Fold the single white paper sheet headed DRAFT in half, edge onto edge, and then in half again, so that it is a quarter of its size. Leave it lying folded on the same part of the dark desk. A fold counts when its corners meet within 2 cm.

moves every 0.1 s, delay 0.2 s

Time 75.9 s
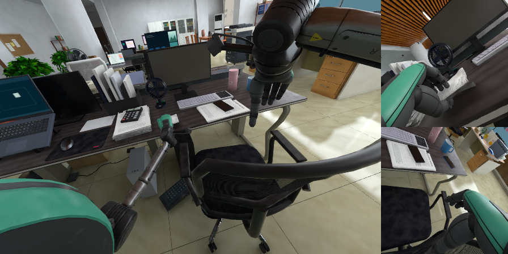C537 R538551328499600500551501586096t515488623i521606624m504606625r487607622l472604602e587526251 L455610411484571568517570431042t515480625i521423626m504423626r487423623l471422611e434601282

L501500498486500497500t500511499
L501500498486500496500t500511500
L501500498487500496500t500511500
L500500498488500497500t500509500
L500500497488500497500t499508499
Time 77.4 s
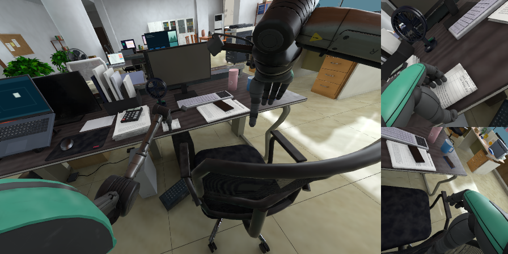C537 R538551328499600500551501586096t515488623i521606624m504606625r487607622l472604602e587526251 L456611406496599514523515404063t515493624i521415626m504415625r487414622l472412609e436591298

L501500498495500499500
L501500499496500499500
L500501499497500499500
hold
L500500500
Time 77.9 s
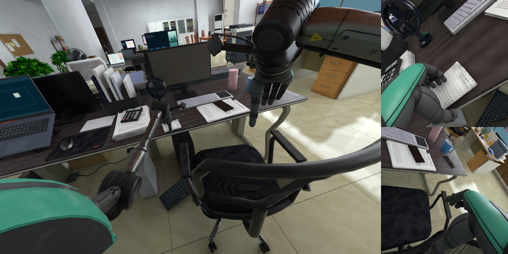C537 R538551328499600500551501586096t515488623i521606624m504606625r487607622l472604602e587526251 L456612405499600505524506403062t515492624i521415626m504415625r487414622l472412609e437589300

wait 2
L501495498500499500500
L502490495500498499500
L506489487498496498500
L510492479497493497500e500506495
L511497477496492496500
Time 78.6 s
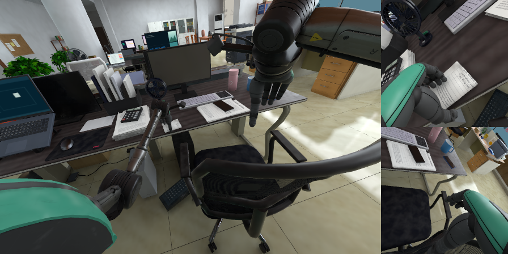C537 R538551328499600500551501586096t515488623i521606624m504606625r487607622l472604602e587526251 L457609403500600505526505403062t515492624i521415626m504415625r487414622l472412609e438589300

L510503479496492496500
L507509487497495497500
L503513495
L500513500
L499511502
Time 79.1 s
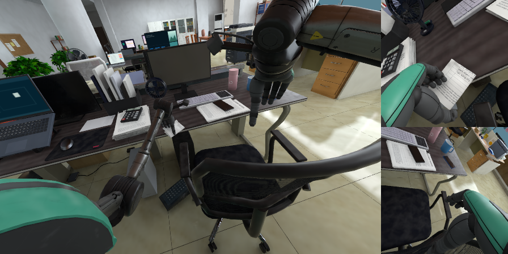C537 R538551328499600500551501586096t515488623i521606624m504606625r487607622l472604602e587526251 L462610393506600500537498407062t515492624i521415626m504415625r487414622l472412609e438592296

L499507502
L499504501
L500497500
L501491499
L505485500500499499500
